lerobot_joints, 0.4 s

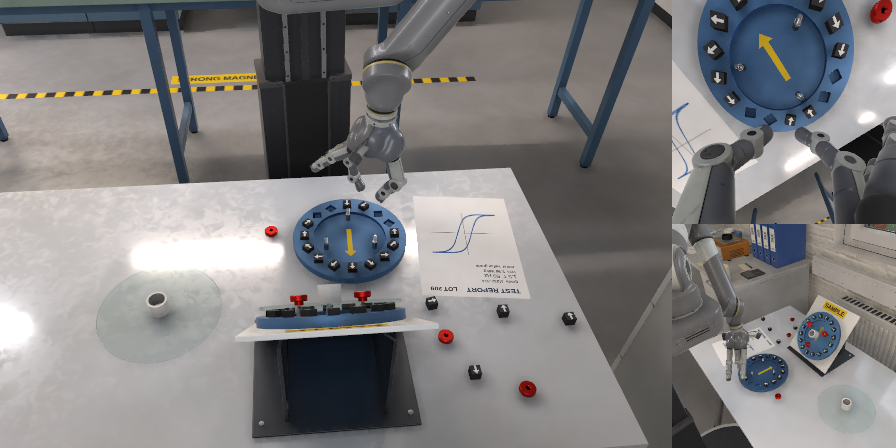R joints -57 71 -24 139 125 38 33, 273 84 823, -4 -5 -100, -72 -69 6, 29, tips 0 -27 176, 30 124 157, 0 25 178, -30 125 157. Torso joints 960. Base. Camera 1176 -184 1600, -71 15 -69, 20 98 1
{"j1.pos": -56.5, "j2.pos": 71.4, "j3.pos": -24.1, "j4.pos": 138.9, "j5.pos": 125.2, "j6.pos": 38.3, "j7.pos": 33.2, "grip.pos": 19, "thumb_x.pos": 0.0, "thumb_y.pos": -26.8, "thumb_z.pos": 176.0, "index_x.pos": 30.3, "index_y.pos": 124.2, "index_z.pos": 157.0, "middle_x.pos": 0.0, "middle_y.pos": 25.0, "middle_z.pos": 178.3, "ring_x.pos": -30.3, "ring_y.pos": 124.6, "ring_z.pos": 157.1, "t1.pos": 959.7, "forward.pos": 0.0, "left.pos": 0.0, "turn_left.pos": 0.0}

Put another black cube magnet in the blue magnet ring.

{"j1.pos": -59.0, "j2.pos": 68.7, "j3.pos": -25.5, "j4.pos": 135.1, "j5.pos": 118.2, "j6.pos": 32.5, "j7.pos": 29.9, "grip.pos": 19, "thumb_x.pos": 0.0, "thumb_y.pos": -27.0, "thumb_z.pos": 176.0, "index_x.pos": 30.3, "index_y.pos": 123.8, "index_z.pos": 157.5, "middle_x.pos": 0.0, "middle_y.pos": 25.4, "middle_z.pos": 178.6, "ring_x.pos": -30.3, "ring_y.pos": 124.0, "ring_z.pos": 157.5, "t1.pos": 959.6, "forward.pos": 0.0, "left.pos": 0.0, "turn_left.pos": 0.0}
